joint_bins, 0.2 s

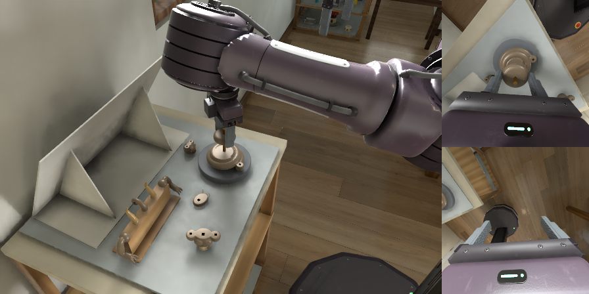R joints -27 142 31 115 -60 36 152, 445 -252 286, 0 0 -100, 0 -100 0, 110. L joints 105 30 -119 96 -67 10 39, 496 144 119, 0 0 -100, -90 44 0, 56. Torso joints 730. Base. Camera 49 647 731, 48 -53 -70, -75 -67 -1

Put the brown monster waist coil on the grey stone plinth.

128 128 128 128 128 128 128 255 126 128 127 127 129 126 128 111 128 128 128 128
